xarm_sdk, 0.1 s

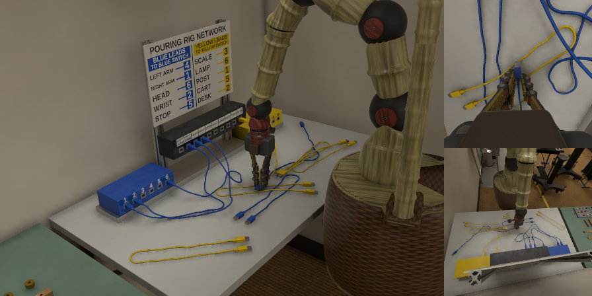R 454 -104 26, 0 0 -100, 100 -9 0, 14. Base. Camera -66 1212 864, 40 -80 -44, -90 -42 -6
arm.set_servo_cartesian([454.3, -104.3, 25.5, 179.8, 0.0, 84.9])
arm.set_gripper_position(88)
base.move(0.0, 0.0, 0.0)

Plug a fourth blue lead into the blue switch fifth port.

arm.set_servo_cartesian([454.5, -103.7, 29.3, 179.8, 0.0, 84.4])
arm.set_gripper_position(50)
